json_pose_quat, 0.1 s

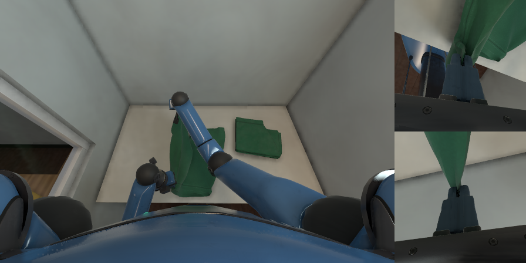R 677 114 246, 56 18 -81, -11 98 14, 3. L 255 120 176, 7 -20 -98, 29 -93 21, 3. Base. Head 0 57. Camera 100 0 879, 54 0 -84, 0 -100 0
{"right": {"position": [0.677, 0.114, 0.246], "rotation": [0.298, -0.033, 0.950, 0.083], "gripper": 0.003}, "left": {"position": [0.255, 0.120, 0.176], "rotation": [0.105, 0.983, 0.150, 0.019], "gripper": 0.003}, "base": [0.000, 0.000, 0.000], "head": [-0.001, 0.999]}

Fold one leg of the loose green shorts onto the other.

{"right": {"position": [0.676, 0.147, 0.231], "rotation": [0.310, -0.034, 0.945, 0.096], "gripper": 0.006}, "left": {"position": [0.256, 0.140, 0.165], "rotation": [0.098, 0.973, 0.206, 0.017], "gripper": 0.002}, "base": [0.000, 0.000, 0.001], "head": [-0.002, 0.999]}
